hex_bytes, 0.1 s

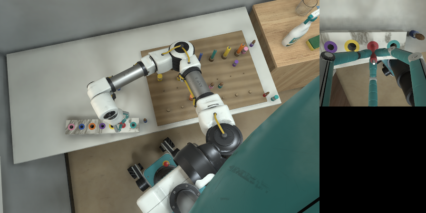R -190 1120 215, 4 100 -2, 88 -4 -47, 6, tips 0 -8 198, 9 6 199, -8 5 199. Base. Camera 1212, 0 97 26, 100 0 0

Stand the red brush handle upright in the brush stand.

800800800800800800E4D8007E280E8258178137D581681A800800800
